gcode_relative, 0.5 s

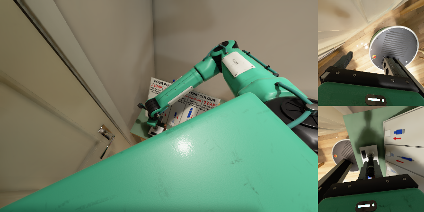R 396 -141 919, 0 -1 -100, 67 -74 1, 17. L 130 289 706, 0 0 -100, 0 -100 0, 110. Base. Head -26 60. Camera 112 -29 1672, 45 -22 -87, -43 -90 0

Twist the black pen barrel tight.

T1 G91 G1 X0.6 Y-0.5 Z-0.3 A0.3 B-0.3 C-55.3 S0.4
